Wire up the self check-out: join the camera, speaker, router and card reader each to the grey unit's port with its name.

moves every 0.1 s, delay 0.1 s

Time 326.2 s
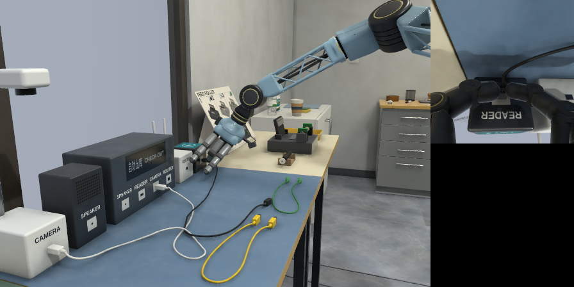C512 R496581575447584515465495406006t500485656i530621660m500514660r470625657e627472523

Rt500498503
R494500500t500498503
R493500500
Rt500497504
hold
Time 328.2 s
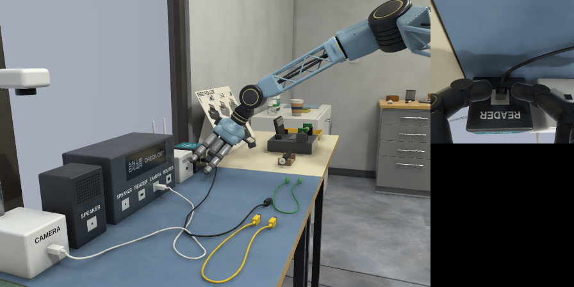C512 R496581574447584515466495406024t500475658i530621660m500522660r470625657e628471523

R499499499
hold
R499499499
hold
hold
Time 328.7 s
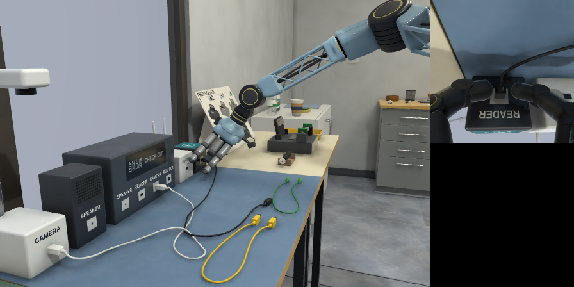C512 R496581574447584515466495406023t500475658i530621660m500522660r470625657e627471523

hold
R500500501500498500500
R499501501500496500500
R497502502500494500500
R494502501500493500500
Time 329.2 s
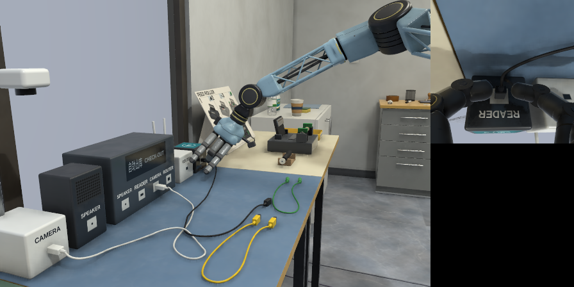C512 R495581574447584512470495405023t500475658i530621660m500522660r470625657e628475524

R493502502500492500500
R493502503500492500500
R493502503500494500500
R493502503500495500500
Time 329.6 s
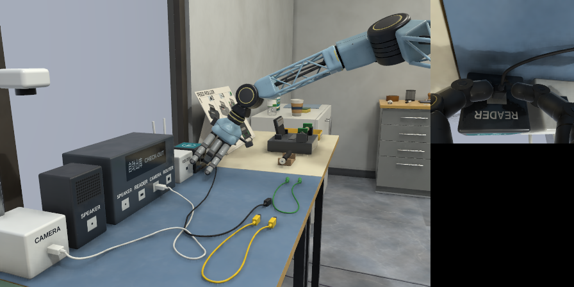C512 R492582575446584507480495402023t500475658i530621660m500522660r470625657e628483525

R494501502500496500500
R496502502
hold
hold
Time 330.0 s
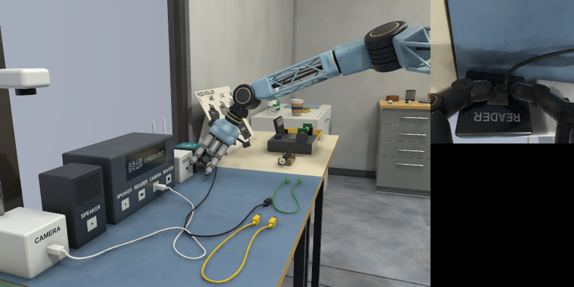C512 R491583576446584505484495401023t500476658i530621660m500522660r470625657e626486525

Ri500504497m500498500
Rt500503500m500495500
Rm500495500
Rt500504500m500496500
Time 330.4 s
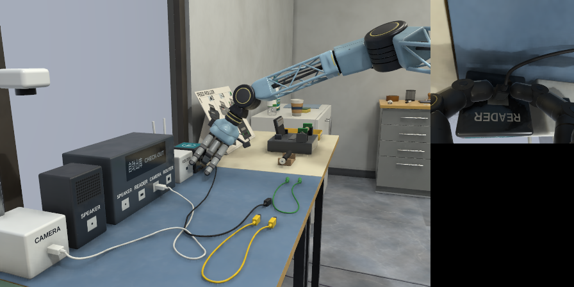C512 R491583576446584505484495401018t500477658i530624658m500518660r470625657e626486525

Rt500504500m500499500
Rt500501499m500496498
Rt500505497i500495504m500489494r500497503
Rt500509494i500493506m500482490r500493506
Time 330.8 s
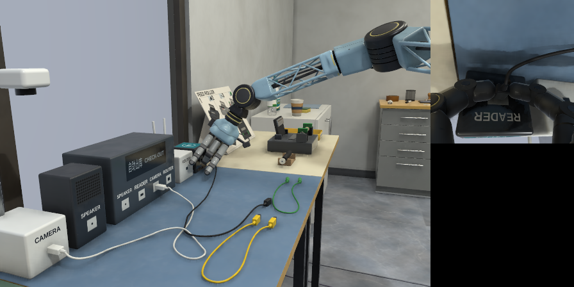C512 R491583576446584505484495401015t500479658i530624658m500516660r470624658e626486525

Ri500493506r500491508
Rt500510495i500492506m500484492r500492506
Rt500509496i500492506m500487494r500492506
Rt500508496i500492506m500489495r500493505
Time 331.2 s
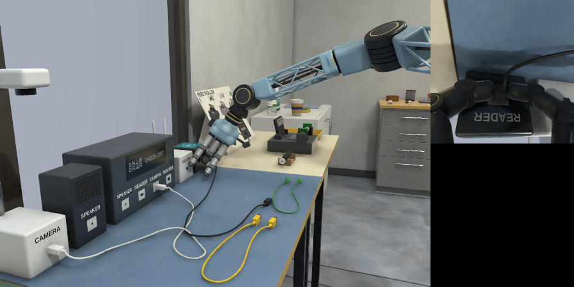C512 R491583576446584505483495402013t500479658i530614666m500515659r470611668e626485525

Rt500507497i500492505m500490496
Rt500506497i500492505m500492496
Rt500505497i500493504m500493497r500501499
Rt500504498i500493504m500494498
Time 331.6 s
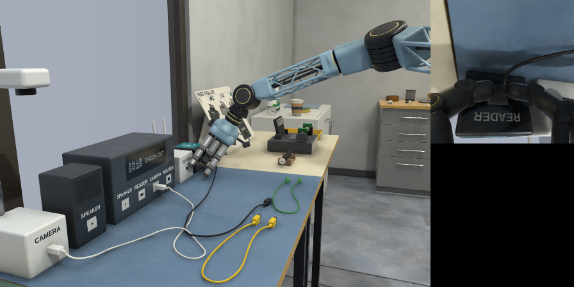C512 R491583576446584505484495401013t500479658i530605672m500515660r470606672e626486525

Ri500494503m500495498
Ri500495502
R500499499t500503498i500496502
Ri500497501m500496498r500505497
R501499499i500499500r500506496
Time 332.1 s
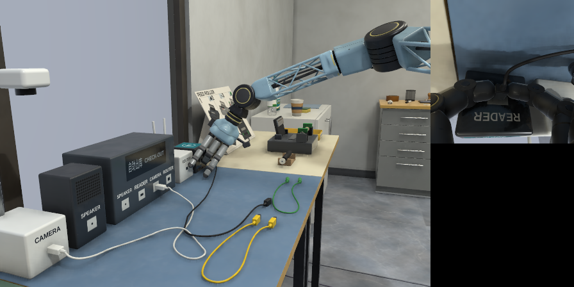C512 R491583576446584505484495401014t500479658i530598675m500515660r470603673e626485525

Rt500502499i500504498m500498499r500508494
R502499499i500509495r500508494
Rt500503498i500510495r500508494
R502500499r500509494
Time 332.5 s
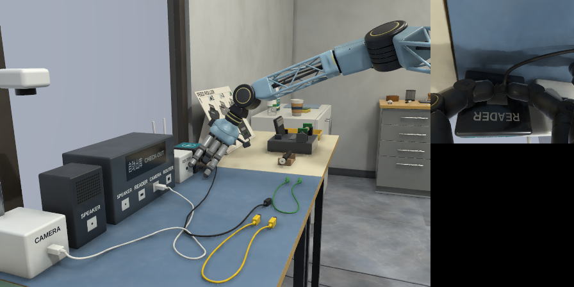C512 R491583576446584505484495401014t500478658i530602673m500516660r470607671e627485526

R502500499m500497498
Rt500504498i500499500m500496498r500505496
Rt500505498i500495502m500495498r500500499
Ri500493504m500494497r500498501
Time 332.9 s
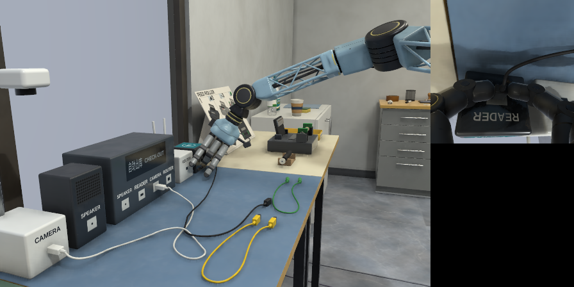C512 R491583576446584505484495401014t500478658i530606670m500516660r470612668e627485526

Ri500493504m500493497r500499501
Rt500505497i500493504m500494497
Rr500502498
Rt500503498m500496498r500501499
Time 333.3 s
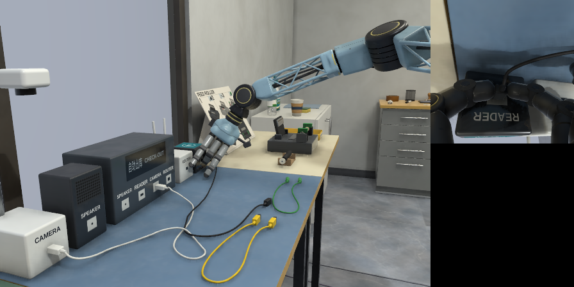C512 R491583576446584505484495401014t500478658i530598675m500515660r470607671e627485526

R500500500t500501499i500501499m500499499r500499500
Rt500499500i500503498m500501500
R499499500r500503498
Rt500499500i500502499m500501500
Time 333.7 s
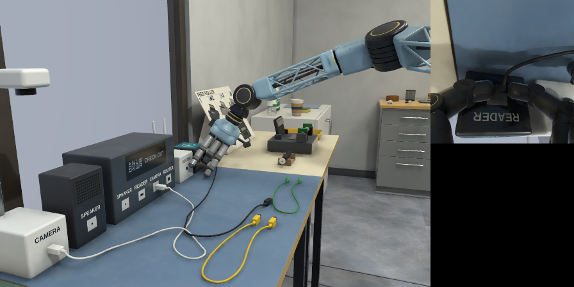C512 R491583576446584505484495401015t500478658i530598674m500516660r470601675e627485526

Rt500498500m500501500
R500500500t500496500m500503500
Rt500493500i500508496m500508500r500508495
Ri500516490r500514490
Rt500498500i500519488r500512492
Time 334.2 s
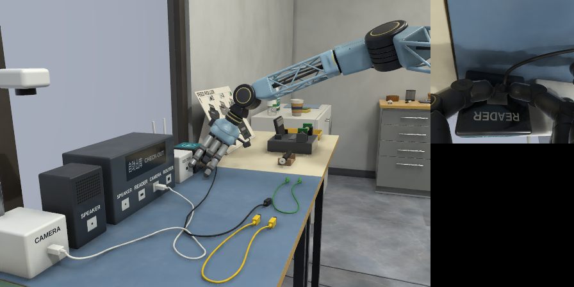C512 R491583576446584505484495401022t500474658i530601673m500520660r470603674e627485526

R501500500i500516489r500514489
Ri500510492r500512491
Ri500505495r500507494
R500500500i500502498r500505496
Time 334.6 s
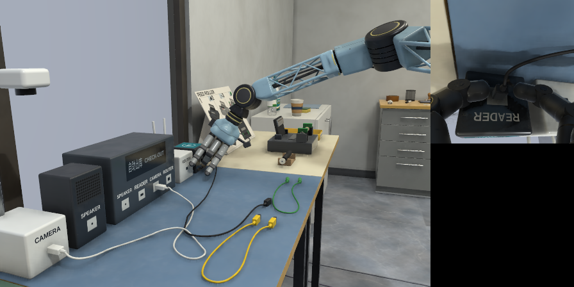C512 R491583576446584505484495401030t500472658i530622660m500525661r470618663e627485526

Ri500503497r500505495
Ri500503497r500505496
R501499499i500505496
R504499498i500505496r500505496
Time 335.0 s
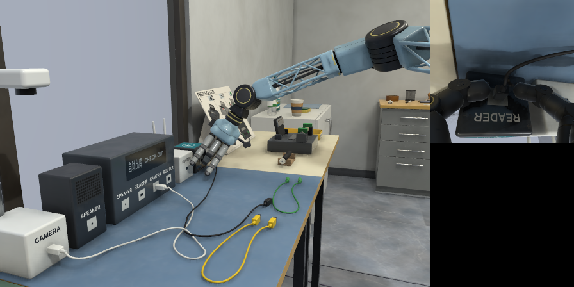C512 R491583576446584505484495401030t500472658i530619662m500525661r470621660e627485526

R507498497r500503497
R510497496i500504497
R511495495
R513493495
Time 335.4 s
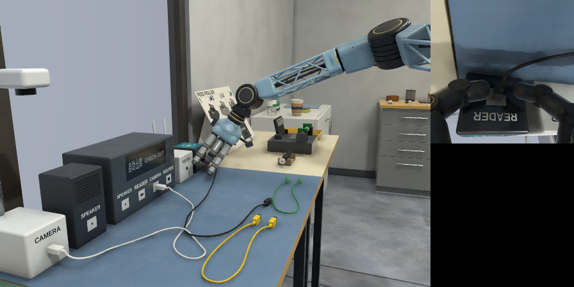C512 R494582575446584505484495401030t500472658i530624657m500525661r470625657e631482526

R511491495
R510489496
R508489497
R505491498
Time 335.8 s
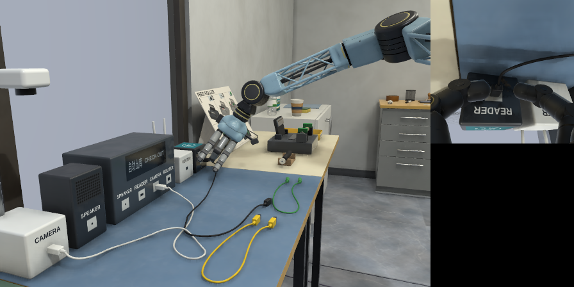C512 R499578573446584505484495401030t500472658i530624658m500525661r470625657e635477526

R502494499
R501498499
hold
hold
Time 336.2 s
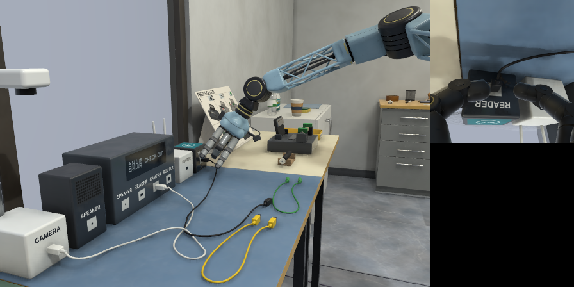C512 R500576572446584505484495401030t500472658i530624658m500525661r470625657e636476526

hold
R503496497500502500500t500499500m500502499
R506491493500506501500t500495500m500505499e507481497
R511485487499511501500t500492500m500508500
R515483483499514501500t500490504m500510504
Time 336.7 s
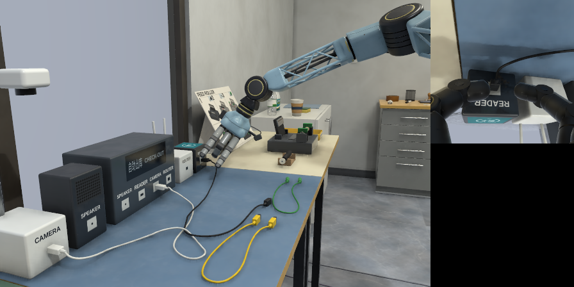C512 R501575571445584507480495402032t500471658i530624658m500527660r470625657e637473525

R515483481499516500500t500488509m500511509e500447483
R515485480499516500500t500489513m500512513
R514490481498516501500t500489514m500510513
R512493480498516501500t500490510m500511509
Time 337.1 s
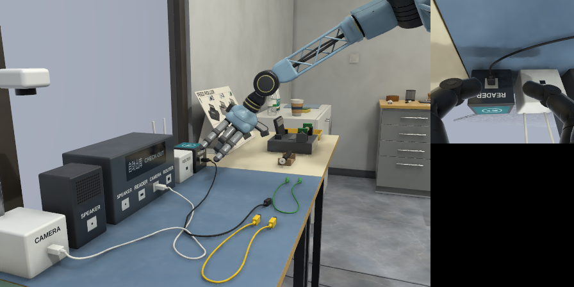C512 R507568564447583518457493410063t500457668i530624658m500543671r470625657e635446516

R510496480498515500500t500490506m500510505
R507497483499513500500t500489502m500511502
R506500486499511499500t500489500m500511501
R505500487499510499500t500491499m500508500
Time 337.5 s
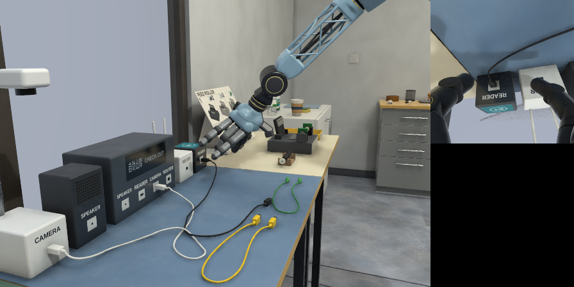C512 R511566557450582527441490420089t500443677i530624658m500555678r470625657e620428501

R505501488499509499500
R504499489500508500500
R504499489500508500500
R503499490500508500500
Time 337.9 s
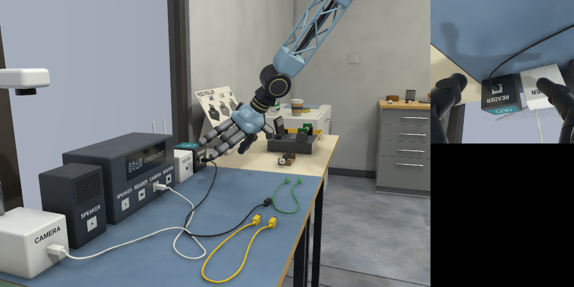C512 R514567552453583531431488428102t500437676i530624658m500561678r470625657e603419485

R504499490499509499500
R504500489499510499500
R504500487499511500500e467493463
R503499484500512500500e467494461
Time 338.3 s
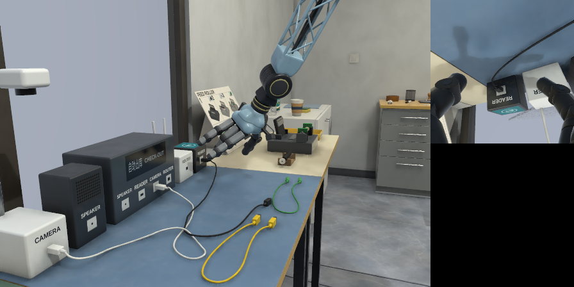C512 R516566548457583536423487438102t500436676i530624658m500561678r470625657e590415471

R504499483500513500500
R505500482499514500500
R504501479499516500500
R505500477499517500500
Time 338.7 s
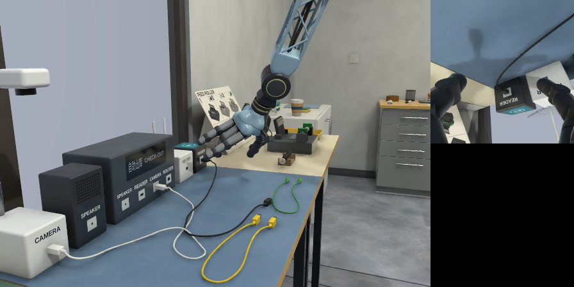C512 R517566541463583542413485453102t500436676i530624658m500561678r470625657e579414456

R505500475499518500500
R505500474499518500500
R505501473499518500500
R504502472499519500500
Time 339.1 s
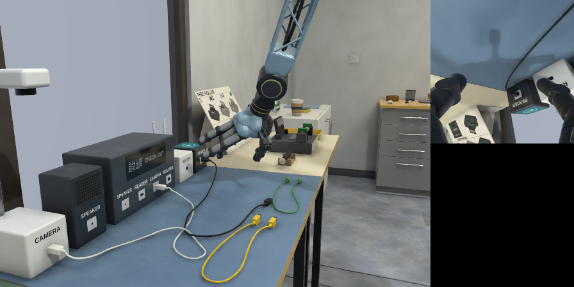C512 R519566533472584547405483473102t500436676i530624658m500561678r470625657e571414442

R505502471499519500500
R504503470499519500500
R504503469499519500500
R503505467499520500500e480513451
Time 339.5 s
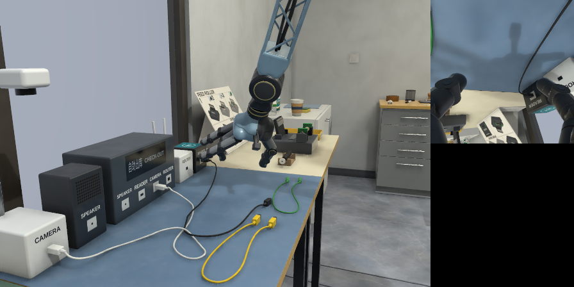C512 R522566520485584551402481503102t500436676i530624658m500561678r470625657e562417419

R503506465498519499500e482515451
R503508465498519499500
R504509465498519500500
R504510468499518500500
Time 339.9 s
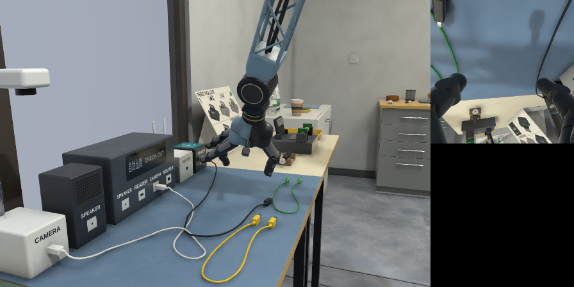C512 R524569507499586551406481529102t500436676i530624658m500561678r470625657e556422401

R504511470499516500500
R503512477499512500500
R502512484499509500500
R502508492
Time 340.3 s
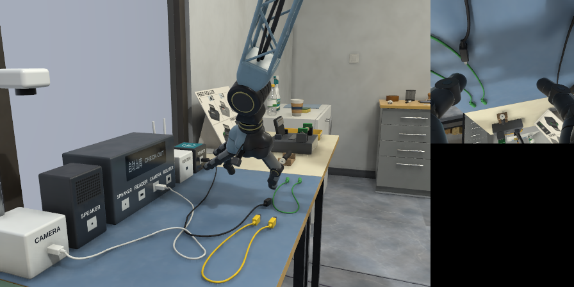C512 R525573496508587549414481548102t500436676i530624658m500561678r470625657e553428391

hold
hold
hold
hold
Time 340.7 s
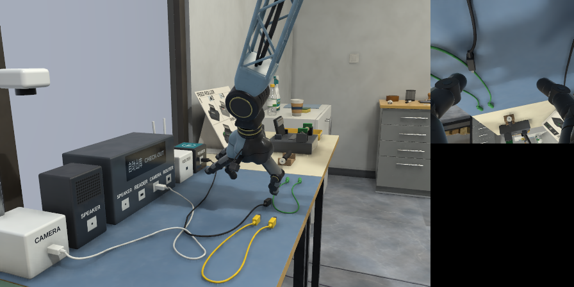C512 R526574494510587549416481550102t500436676i530624658m500561678r470625657e552428390

R499502500
R499505500
R499508500
R499509499
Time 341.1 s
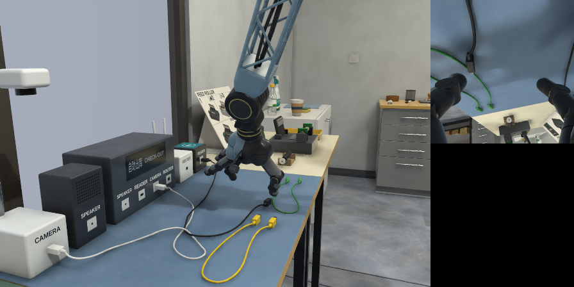C512 R525576494510587549416481550102t500436676i530624658m500561678r470625657e551430391

R500509499
R500510500
R500509500
R499508500
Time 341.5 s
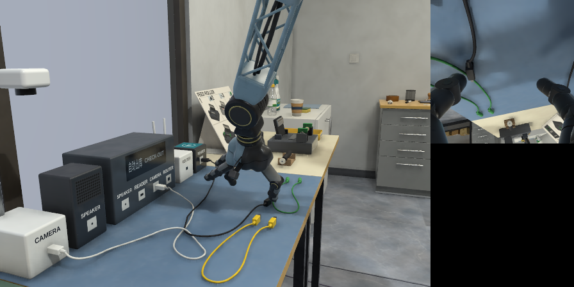C512 R525580494510587549416481550102t500436676i530624658m500561678r470625657e549432391

R498503501
R497500503
R497498503
R498498502
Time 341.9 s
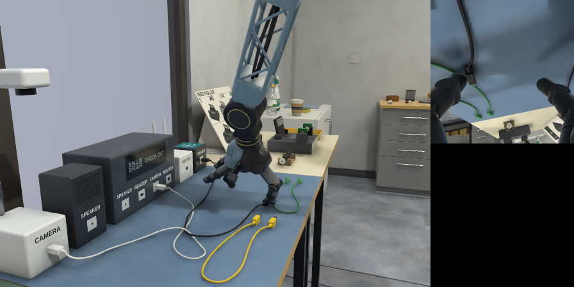C512 R524581495510587549416481550102t500436676i530624658m500561678r470625657e549433392

R498497501
R498497502
R497497502
R497498502
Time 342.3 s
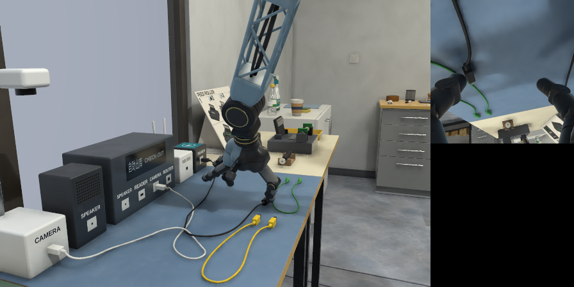C512 R523580496510587549416481550102t500436676i530624658m500561678r470625657e549433392

R496498502
R496499502
R497499503
R497500503
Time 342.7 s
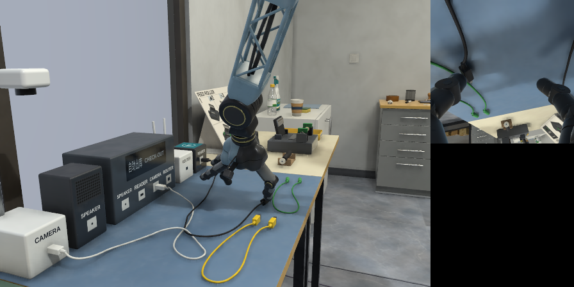C512 R522579496510587549416481550102t500436676i530624658m500561678r470625657e549433393

R497501503
R497501502
R497501502
R497501503
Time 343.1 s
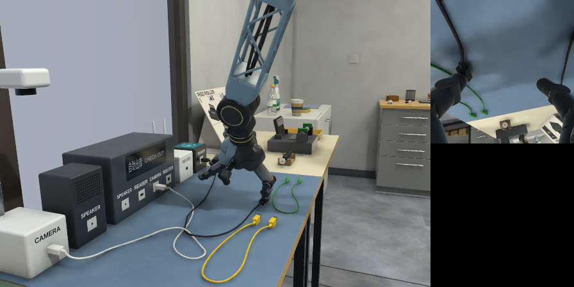C512 R521580497510587549416481550102t500436676i530624658m500561678r470625657e548434394

R497502503
R497501502
R497501502
R496501503
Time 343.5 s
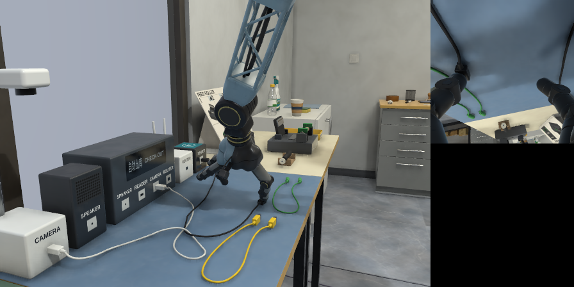C512 R519580498510587549416481550102t500436676i530624658m500561678r470625657e547435395

R496501503
R495501504
R495501504
R494500504
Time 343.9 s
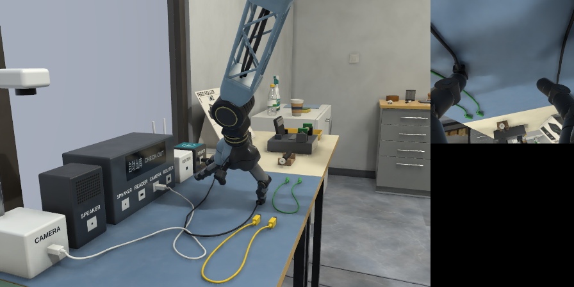C512 R517580500510587549416482550103t500435676i530624658m500561678r470625657e547436396

R495500503
R497500502
R498501501
R499500501
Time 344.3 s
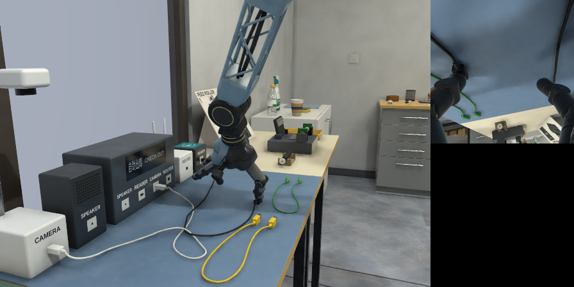C512 R516580500510587549416482550103t500435676i530624658m500561678r470625657e546436396

hold
Rt500502501
hold
hold
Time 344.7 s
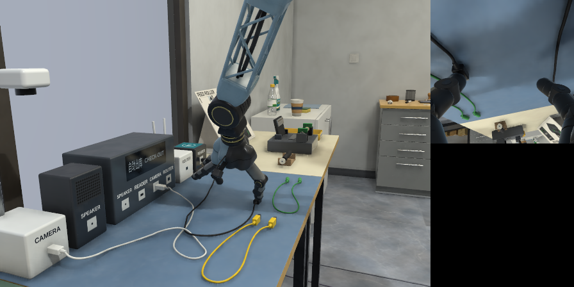C512 R516580501510587549416481550103t500436676i530624658m500561678r470625657e546436396

Rt500501500
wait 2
R500499500
R500497500
R500496500
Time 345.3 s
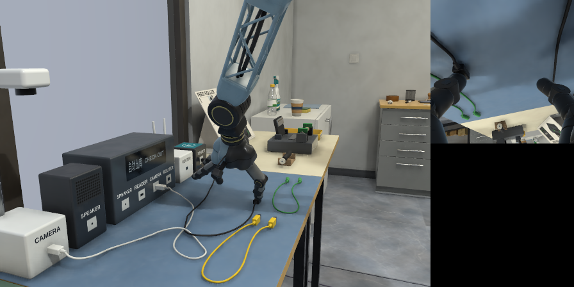C512 R516580500510587549416481550102t500436676i530624658m500561678r470625657e547436396

R500496500
hold
hold
hold
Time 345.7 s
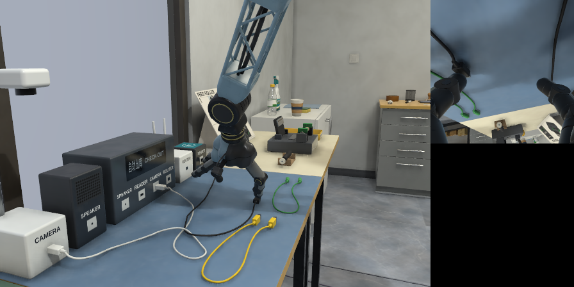C512 R516579500510587549416481550102t500436676i530624658m500561678r470625657e547435396

hold
R502500499t500502500m500499500
R504499498500499499500t500505500m500495500
R506499496501498498500t500508500m500492500
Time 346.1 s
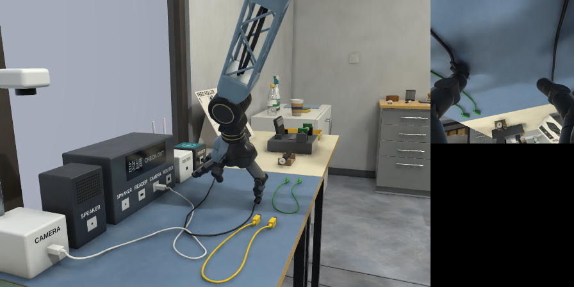C512 R517579500510587549415481550100t500438676i530624658m500560678r470625657e547435396

R508499494501497498500t500511500m500489500
R509500493501497498500m500489499
R510499493501497498500t500507500m500488494
R509500493501497498500t500505500m500488489
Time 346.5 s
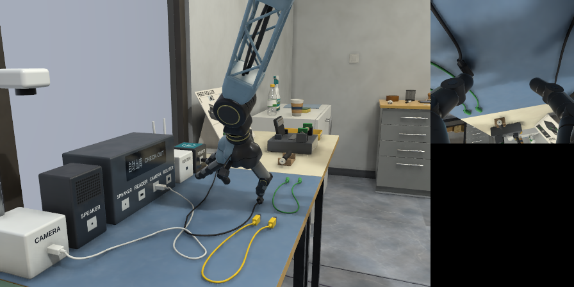C512 R520578498510586551413483546076t500447676i530624658m500547676r470625657e548434392

R508501493501497498500t500507496m500489485
R509502494501497498500t500509491m500490488
R509504495t500511486m500491493
R508506494501498499500t500511485m500497497
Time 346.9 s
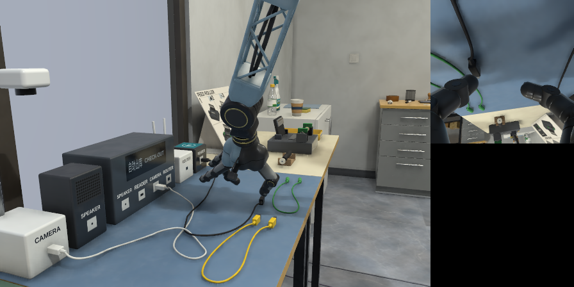C512 R523579495510585552411484542055t500456671i530624658m500534662r470625657e549434390

R508508494501497498500t500510489m500498499
R507509494t500507494m500497499
R506508496500498499500t500505499m500497500
R505507497500498499500t500496506m500496499r500499501
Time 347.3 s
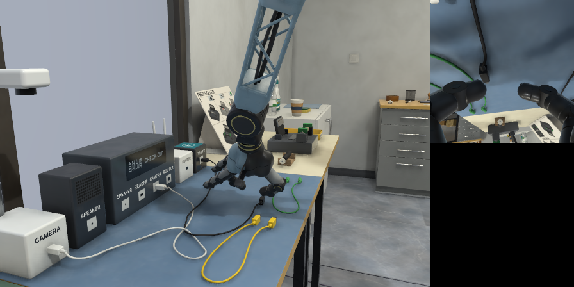C512 R526582493510584553409486539038t500468657i530624658m500529660r470625657e548436387

R503505498t500498504i500498502m500490496r500494505
Rt500496500i500501499m500499500r500500501
Rt500501497m500502501r500501499
R500500500
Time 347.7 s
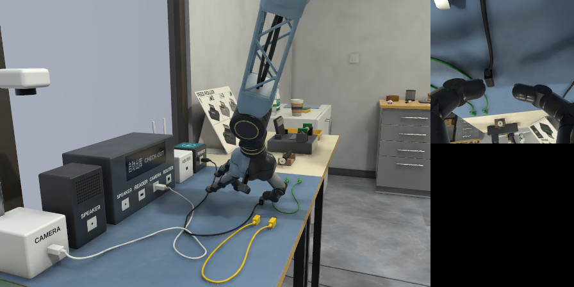C512 R527584493510584553408486538037t500466659i530623659m500525659r470623658e547437386

Rt500502499
Rt500503499m500499499
Rt500503500i500502498m500501500
Rt500503500
Rm500501501
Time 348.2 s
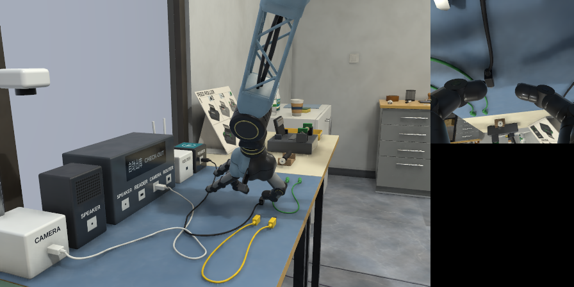C512 R527584493510584553408486538035t500470658i530622659m500528660r470624657e547437386

Ri500503497
R501499500t500496500m500504500
R502497499t500493502m500508502
R503494499499500499500t500489507m500511507
R504491498499499498500t500488512m500511512
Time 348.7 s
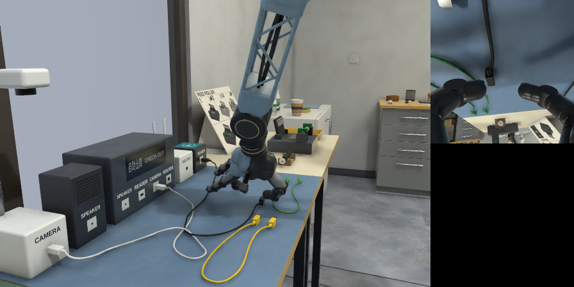C512 R528583492510584553408487538048t500464660i530622659m500535663r470624657e548436386

R506490498498499498500t500488515m500511515
R508491498498499498500t500488512m500510511
R509492498498499497500t500489507m500510506
R509495498497499497500t500489503m500510502
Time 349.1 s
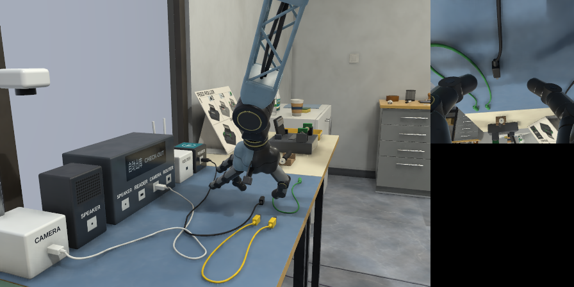C512 R531579491512585551407491537078t500449676i530622659m500549678r470624657e551431388

R509497497497498497500t500489500m500511500
R510498498497498497500t500491499m500509500
R511499497497498496500m500506500
R512499496497499496500
